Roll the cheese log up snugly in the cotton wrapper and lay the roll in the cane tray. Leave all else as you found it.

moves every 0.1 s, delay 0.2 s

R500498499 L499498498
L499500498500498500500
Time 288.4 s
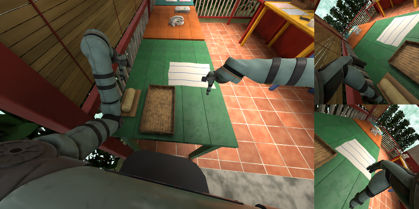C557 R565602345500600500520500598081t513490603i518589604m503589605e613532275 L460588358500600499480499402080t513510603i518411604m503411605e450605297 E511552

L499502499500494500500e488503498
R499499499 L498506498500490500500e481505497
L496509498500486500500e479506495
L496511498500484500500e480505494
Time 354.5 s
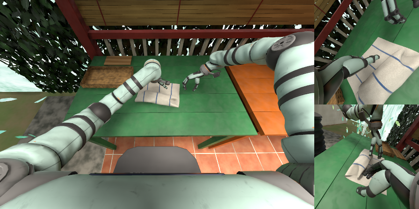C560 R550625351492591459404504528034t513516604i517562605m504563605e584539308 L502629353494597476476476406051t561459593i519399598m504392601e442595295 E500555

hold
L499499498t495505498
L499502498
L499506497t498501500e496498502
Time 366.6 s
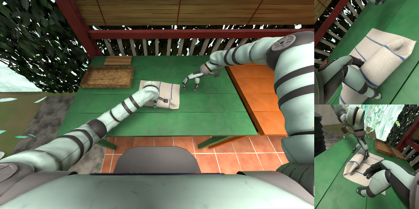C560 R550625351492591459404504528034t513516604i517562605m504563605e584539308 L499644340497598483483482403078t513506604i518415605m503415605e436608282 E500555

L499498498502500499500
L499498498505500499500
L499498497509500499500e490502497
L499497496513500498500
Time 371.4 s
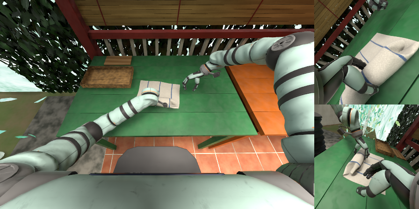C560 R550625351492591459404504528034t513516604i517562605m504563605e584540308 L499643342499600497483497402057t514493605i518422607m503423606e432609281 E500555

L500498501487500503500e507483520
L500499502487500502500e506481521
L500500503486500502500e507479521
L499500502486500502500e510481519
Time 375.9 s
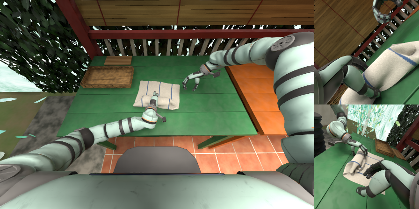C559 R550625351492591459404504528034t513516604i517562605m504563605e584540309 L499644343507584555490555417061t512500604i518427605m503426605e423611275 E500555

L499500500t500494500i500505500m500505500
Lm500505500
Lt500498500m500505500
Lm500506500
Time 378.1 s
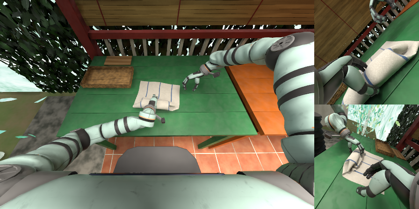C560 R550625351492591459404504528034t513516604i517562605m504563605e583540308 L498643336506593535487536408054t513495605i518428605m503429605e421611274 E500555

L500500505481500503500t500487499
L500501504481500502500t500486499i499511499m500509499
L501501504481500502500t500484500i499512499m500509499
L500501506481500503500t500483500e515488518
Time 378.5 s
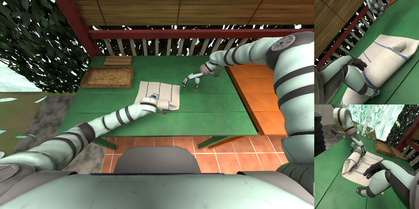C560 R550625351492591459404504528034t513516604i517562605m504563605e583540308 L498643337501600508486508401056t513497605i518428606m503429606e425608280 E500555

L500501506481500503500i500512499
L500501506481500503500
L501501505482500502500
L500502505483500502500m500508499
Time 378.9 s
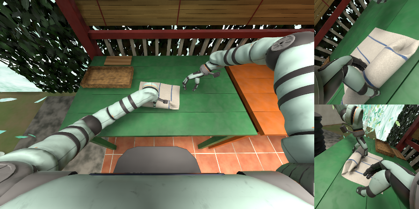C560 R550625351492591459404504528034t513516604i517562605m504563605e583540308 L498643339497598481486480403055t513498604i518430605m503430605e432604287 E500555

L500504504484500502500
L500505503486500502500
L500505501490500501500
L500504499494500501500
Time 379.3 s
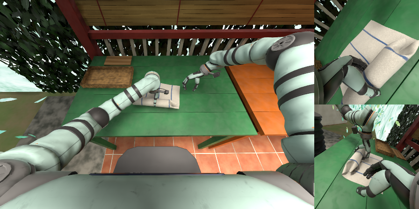C560 R550625351492591459404504528034t513516604i517562605m504563605e583540308 L498644342493590457487456411055t513499604i518431605m503431605e440599293 E500555

hold
L499503497499500500500
hold
hold
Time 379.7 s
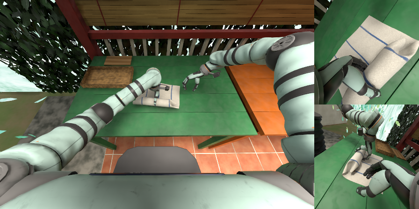C560 R550625351492591459404504528034t513516604i517562605m504563605e583540308 L499644342492585448488447416055t512500604i518432605m503432605e444596295 E500555

L499500499t501483500i500507500m501504500
L499497500501499500500t500493502i500497502m501495501
L499496500503499499500t500505500i500487501m500484500
L499496499506500499500t500510500i500484500m500481500
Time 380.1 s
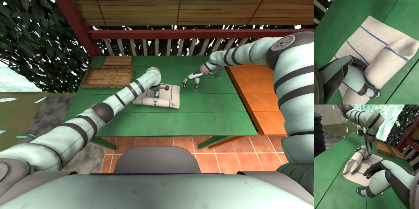C560 R550625351492591459404504528034t513516604i517562605m504563605e583540308 L499644343492585448488447416056t513500604i518431605m503431605e444595295 E500555

L499496497510500499500t500511498i500487498
L499495495514500498500t500506499i500492498
L499496494516500497500
L498497493518500498500
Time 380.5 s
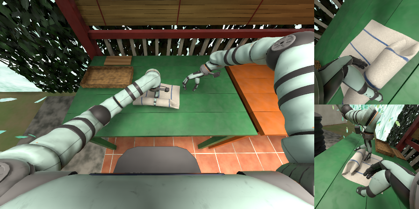C560 R550625351492591459404504528034t513516604i517562605m504563605e583539308 L499643342494591458488458410080t512509604i518415605m503413606e441598293 E500555

L498498493518500498500
L499498494518500497500
L499499494518500497500
L498500494518500498500
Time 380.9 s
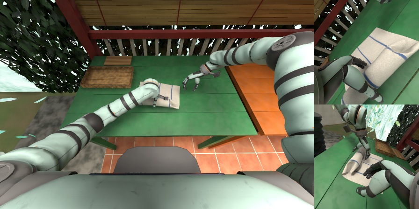C560 R550625351492591459404504528034t513516604i517562605m504563605e584539308 L498642341498599484486484402080t512509604i518412605m503412606e433603288 E500555

L498501495518500498500
L500502495517500497500e487505490
L500503495516500498500e489504492
L500502496514500498500
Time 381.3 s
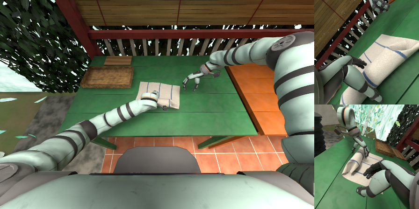C560 R550625351492591459404504528034t513516604i517562605m504563605e584540308 L498642340501599511486511402080t512509604i518412605m503412606e427607281 E500555

L499501498508500499500
hold
hold
hold
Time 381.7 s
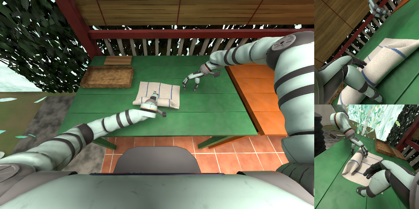C560 R550625351492591459404504528034t513516604i517562605m504563605e584539308 L498643339504596527487527405080t512509604i518412605m503412606e423609278 E500555

L499498498505499499500t500496501i500508501m500504500
L498499497510499498500
L498500497512499498500t500493501m500504500
L499500497513499499500i500504500m500504500
L500500497513500499500t500496500i500504500m500504500
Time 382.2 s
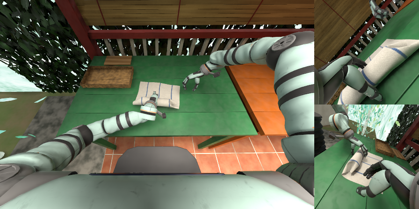C560 R550625351492591459404504528034t513516604i517562605m504563605e584539308 L498643339505594534488534407077t513506604i518419606m503415606e422610276 E500555

L500500497512500499500t500497500i500504500m500504500
L499500498511500499500t500497500i500504500m500504500
L499499498509500498500t500497500i500504500m500505500
L500500498505500499500t500497500i500504500m500505500e499499501
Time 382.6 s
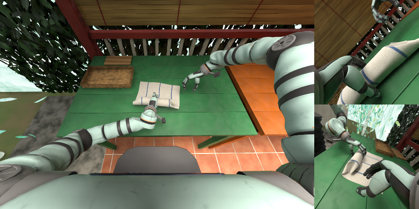C560 R550625351492591459404504528034t513516604i517562605m504563605e584539308 L498644339506586551489551415066t513501605i518423606m504419605e422612273 E500555

Lt500497500i500504500m500505500
Lt500497500i500504500m500505500
Li500504500m500505500
Lt500497500i500504500m500505500
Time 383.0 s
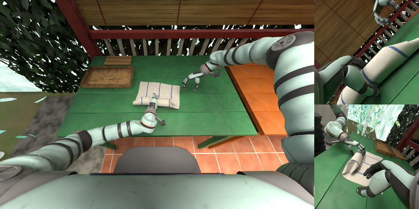C560 R550625351492591459404504528034t513516604i517562605m504563605e584539308 L498644339507581558490558419057t513497605i518428605m504425605e421612272 E500555

L499498499i500505500m500505500
Lt500497500m500505500
Lt500497500i500505500m500505500
Li500505500m500505500
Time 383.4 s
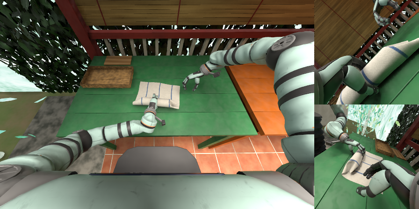C560 R550625351492591459404504528034t513516604i517562605m504563605e584539308 L498644339507581558490558419050t513494605i518431605m504431606e421612272 E500555

L500500499499500500500t500497500m500506500
L500499500495500500500m500501500
L500499502491500501500i500500499m500501499
L500498504487501502500t500496500
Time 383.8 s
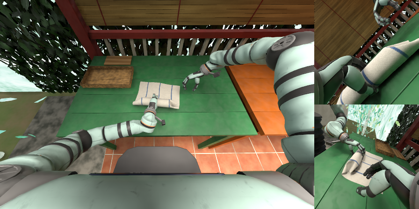C560 R550625351492591459404504528034t513516604i517562605m504563605e584539308 L498643339507581558490558419048t513493605i518432606m504432606e421612272 E500555

L500497506484501502500
L500497506483500502500m500501500
L501497506483500502500t500498500i500503501e507492515
L501497506484500502500t500492499i499506500m500503499e507490516
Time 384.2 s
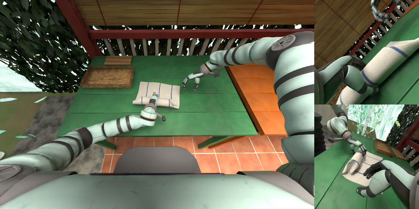C560 R550625351492591459404504528034t513516604i517562605m504563605e584539308 L498643341505591542488542410048t513492605i518431605m504432605e422610275 E500555

L500498506484500502500t501487499i499510500m500506499
L500499506483501502500t501486498
L500499506483501502500i500510499
L500499505483500502500m500506499
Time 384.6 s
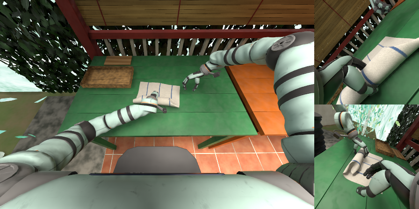C560 R550625351492591459404504528034t513516604i517562605m504563605e584540308 L498643343502598518487518403047t513491605i518431605m504432605e426607281 E500555

L500499505483500502500t501486499i500511499
L500499505484500502500
L500499506484500502500
L501500506483501502500m500506499
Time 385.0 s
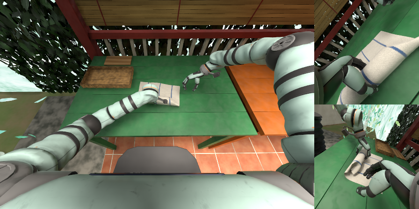C560 R550625351492591459404504528034t513516604i517562605m504563605e584540308 L499643345499600492486492401047t513491604i518431605m504432605e431604287 E500555

L501500505484501502500
L500500505484500502500
L500501505485500502500
L500501503488500502500
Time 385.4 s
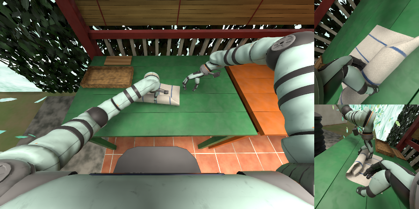C560 R550625351492591459404504528034t513516604i517562605m504563605e584539308 L499644347495595468486467407046t513492605i518432606m504433605e439598293 E500555

L500500501492500501500
hold
hold
hold
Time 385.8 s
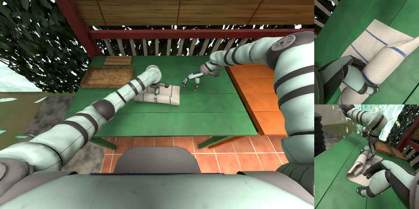C560 R550625351492591459404504528034t513516604i517562605m504563605e583539308 L499644348493586450487450415046t513492605i518433606m504433605e446593297 E500555

hold
hold
L499498499t500485499i500509499m500504499
L499497499t500495501i500500501m500496501
L499496499503500500500t500509501i500487501m500485501
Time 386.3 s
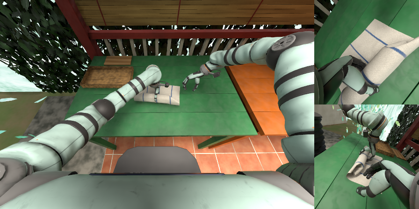C560 R550625351492591459404504528034t513516604i517562605m504563605e584539308 L499644348493586450487449415046t513492605i518433606m504433605e446592297 E500555

L499494499507500500500t500517499i500483500m500479500
L499493498512500499500t500518498i500483498
L499492497516500497500e479510493
L499493496518500497500t500504499
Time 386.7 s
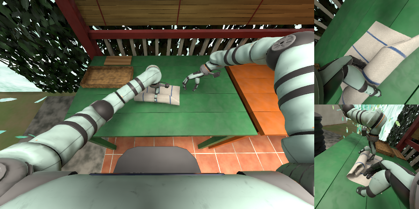C560 R550625351492591459404504528034t513516604i517562605m504563605e583539308 L499642349493590456487456411073t513503605i518418606m504416606e445593296 E500555

L498496495519500497500
L499497494518500497500
L499498494518500497500
L498499494518500498500
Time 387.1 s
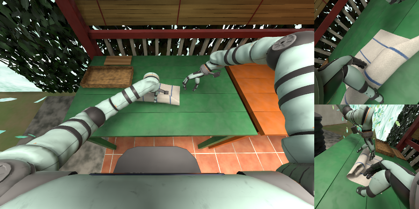C560 R550625351492591459404504528034t513516604i517562605m504563605e584539308 L499641348497598483486483403080t513510603i518412605m504412606e435599292 E500555

L499500494518500498500
L499500495519500497500
L499500495519500497500
L498502495519500498500
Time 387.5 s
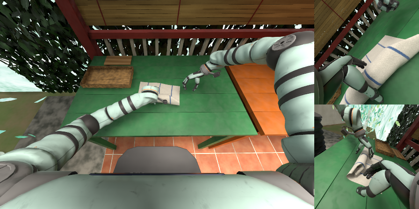C560 R550625351492591459404504528034t513516604i517562605m504563605e584539308 L499640347501599510485510402080t513510604i518412605m504412606e429604286 E500555

L499504496517500498500e492505490
L500503497510500498500
L499501499504500499500
hold
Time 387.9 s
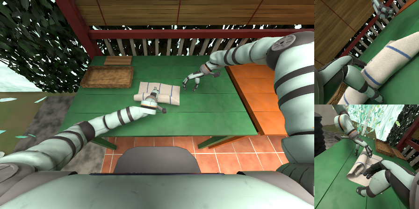C560 R550625351492591459404504528034t513516604i517562605m504563605e584540308 L499642346505593535486536408080t513510604i518412605m504412605e424608280 E500555

hold
L500500500504499500500t500498501i500503501m500502500
L500502500508499499500t500496501i500505501m500504500
L500502499511499498500t500495501m500504500
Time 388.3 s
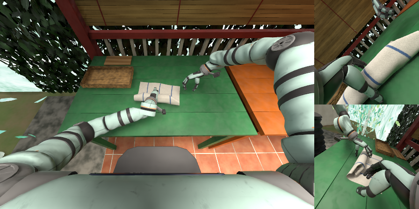C560 R550625351492591459404504528034t513516604i517562605m504563605e584540308 L499642347505592538487538408080t513510604i518412605m504412605e424608280 E500555

L499501498513499498500i500503500m500504500
L499501497513500499500t500497501i500503500m500505500
L499501497513500499500t500497500i500503500
L499500497513500498500i500503500m500505500
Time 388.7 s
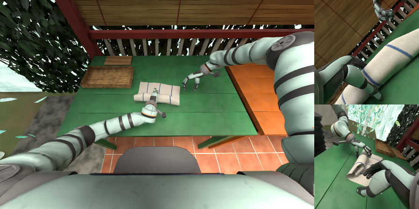C560 R550625351492591459404504528034t513516604i517562605m504563605e584540308 L499643347507585553489553416075t513505605i518418606m504417605e424610276 E500555

L499502498512500498500i500503500m500505500e501502498
L500502500508500499500t500498500i500503500m500505500e501500501
Lt500497500i500503500m500505500
Li500503500m500505500
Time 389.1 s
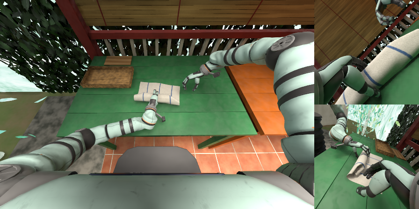C559 R550625351492591459404504528034t513516604i517562605m504563605e584540309 L499643347509574566490567426065t513500605i517422606m504423605e424612274 E500555

Li500503500m500505500
Lt500499500i500503500m500505500
L499500499500500500500t500503500i500503500m500505500
Li500503500
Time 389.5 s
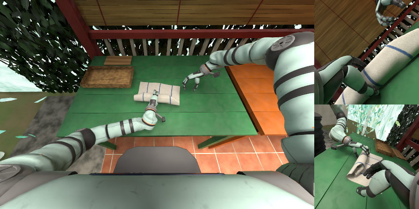C560 R550625351492591459404504528034t513516604i517562605m504563605e583540308 L499643347509573567490568427058t513497605i517426606m504427606e424612274 E500555

Li500503500m500501500
L499500500499500500500t500504500i500503500
L498500500496500501500t500504499
L498499501492500501500
